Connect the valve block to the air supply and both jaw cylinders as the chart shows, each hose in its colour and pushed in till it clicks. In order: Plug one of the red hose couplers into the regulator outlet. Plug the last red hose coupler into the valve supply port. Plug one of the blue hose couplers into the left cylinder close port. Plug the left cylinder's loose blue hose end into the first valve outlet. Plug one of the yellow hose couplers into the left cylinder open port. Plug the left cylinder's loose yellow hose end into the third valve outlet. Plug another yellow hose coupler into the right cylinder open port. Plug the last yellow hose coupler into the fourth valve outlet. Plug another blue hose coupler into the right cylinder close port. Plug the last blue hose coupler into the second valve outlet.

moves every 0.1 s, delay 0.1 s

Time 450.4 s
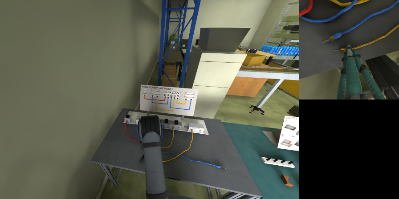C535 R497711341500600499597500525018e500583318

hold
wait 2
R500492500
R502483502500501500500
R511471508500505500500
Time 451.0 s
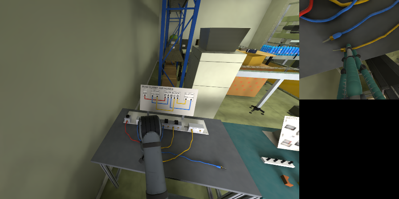C535 R497710341500600499597500525018e500582317

R524465515500510500500
R538474523500517500500
R547489528499524500500
R551498532499528500500
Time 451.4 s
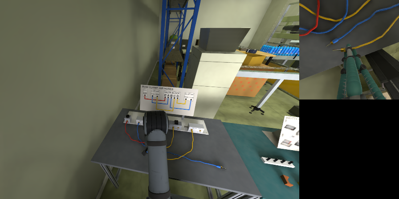C535 R506697347500600500599500510018e507574316

R552500534500529500500
R553501532501529499500
R554501531501528499500
R554501532501528499500e533517518
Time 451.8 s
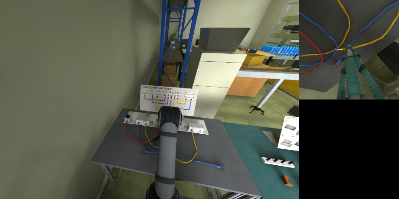C535 R529697361500600499594500467018e523577326

R553502533500528500500
R553502533501528500500
R552503533501526499500
R546506533501519499500
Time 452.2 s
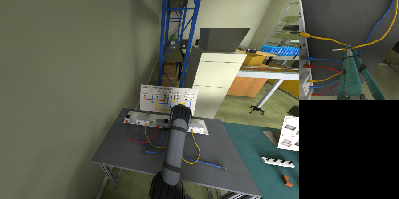C535 R552698376499600498572499430018e538585335

R536509532501512500500
R520511530501506500500
R508510526
R501506518502499499500
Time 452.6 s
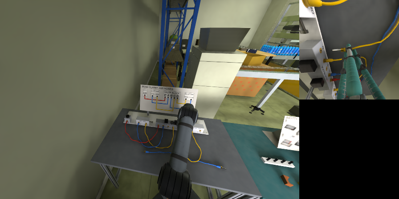C535 R568701389499600498555499416018e550595345

R500502510
R500500504
R500500501
hold
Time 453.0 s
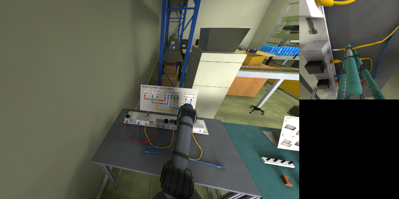C535 R569703395500600499555500417018e551598348

hold
R498499503
R497499506
R498500507
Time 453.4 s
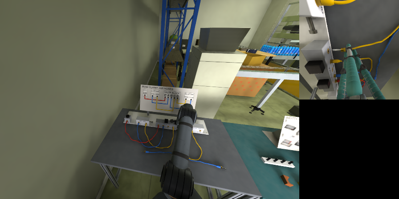C535 R569703395500600500555500417018e551598348

R500501507
R501501507
R501500508
R501500508
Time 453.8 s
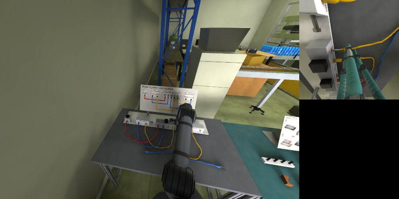C535 R568703398500600499555499417018e551600350

R502500510
R502500510
R502499512
R504500516501500500504
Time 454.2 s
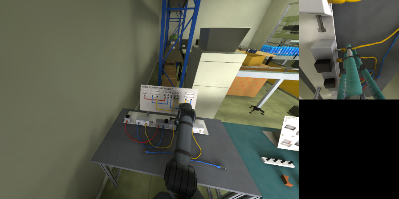C535 R569703402500600498555499417018e552602353

R504501517
R504500518
R503501519
R502501515
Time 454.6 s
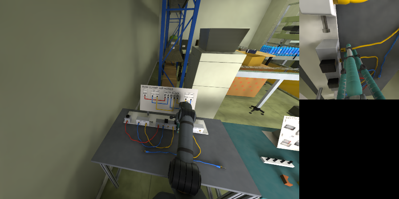C535 R570703406499600497555498416018e555606357

hold
R501501506
R500500502
R499500499
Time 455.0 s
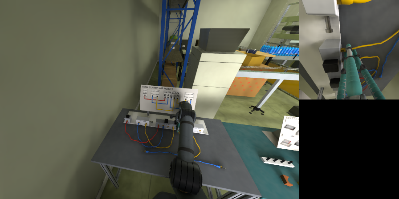C535 R570703407499600497555498416018e555607357

R498500498
R498500497
hold
hold
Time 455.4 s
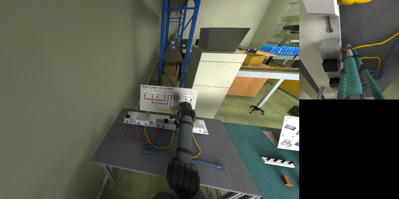C535 R570703406500600500555500417018e553604354

R500500500500500500500
hold
hold
hold
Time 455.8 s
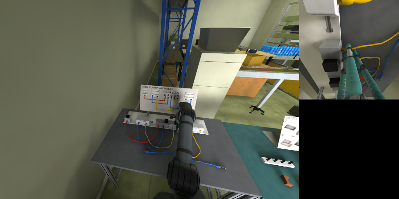C535 R570703406500600500555500417018e554605355

R500500500500500500515
R500500500500500500512
R500500500
hold
R501497498
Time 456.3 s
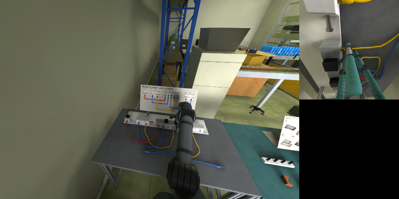C535 R570703406500600500555500417030e554604354

R500491497
R501481495499500500515
R505466490499502500500
R513463480500508500500
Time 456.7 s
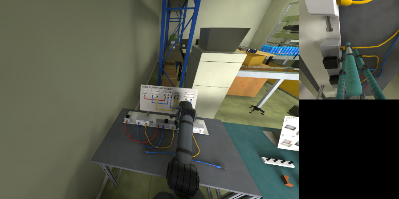C535 R570698405500600500555500417030e553601353

R524476465500518500500
R533490455499527500500
R536497453499532501500
R536500453499533500500
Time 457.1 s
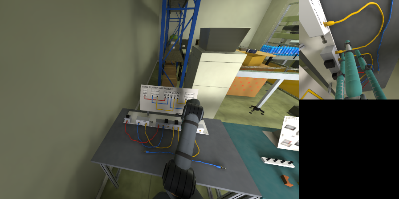C535 R580687392500600500532500405045e557588343

R537501452499533500500
R537501452499533500500e518494473
R537500452498534500500e519495475
R537500452498534500500e520495476
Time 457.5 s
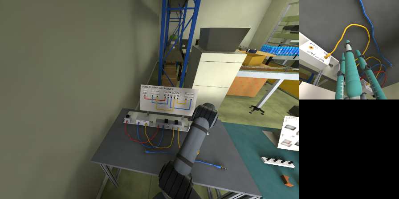C535 R596687371499600501482501402045e564582331

R539501452499533500500e522496475
R539503452499533500500e523499476
R538506453499533500500e525503477
R535509457499533500500
